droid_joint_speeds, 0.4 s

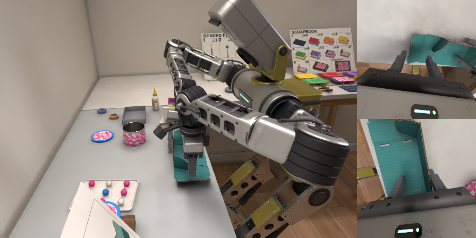R joints 113 31 -107 128 86 -52 15, 342 7 823, 20 41 -89, 98 -11 17, 60. L joints 124 59 -108 124 115 -84 55, 338 192 876, -1 -14 -99, -12 -98 15, 52. Torso joints 229. Base. Camera 462 788 1321, -13 -89 -44, -99 16 -3

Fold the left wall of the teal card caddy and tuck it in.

[0.00, 0.00, -0.01, 0.00, -0.02, 0.00, 0.02, 0.46, -0.37, 0.36, -0.06, -0.16, 0.15, 0.45, -0.61, 0.52, 0.001, 0.000, 0.000, 0.000]
